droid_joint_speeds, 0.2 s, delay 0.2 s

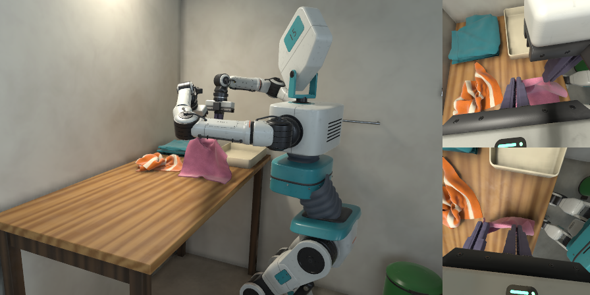R joints 114 15 -96 81 -63 88 143, 462 -4 983, -3 14 -99, -98 -21 0, 4. L joints 90 27 -69 81 -80 81 -23, 547 20 983, 11 -53 -84, -98 -22 1, 4. Torso joints 263. Base. Camera -400 1242 1290, 54 -81 -23, -82 -56 4

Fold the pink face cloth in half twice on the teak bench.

[0.10, -0.22, 0.11, -0.26, 0.12, 0.11, 0.04, 0.96, 0.09, 0.19, 0.12, 0.06, 0.13, 0.15, -0.05, 0.99, 0.000, 0.000, 0.000, 0.00]
